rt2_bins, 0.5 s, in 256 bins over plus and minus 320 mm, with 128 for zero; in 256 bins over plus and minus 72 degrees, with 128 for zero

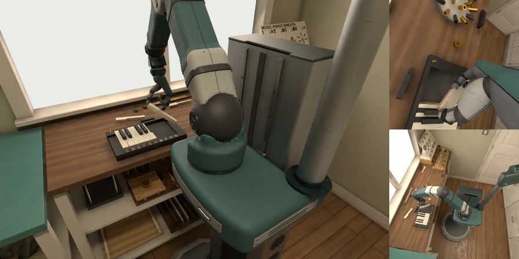R 17 -501 131, 56 -10 -82, -70 48 -53, 32, tips 15 14 124, 15 77 125, 6 45 63. Base. Camera 323 351 574, -43 -73 -54, -86 51 0

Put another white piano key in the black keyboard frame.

0 130 134 128 109 130 173 211 128 128 128 128 128 128 128 128 128 128 128 128
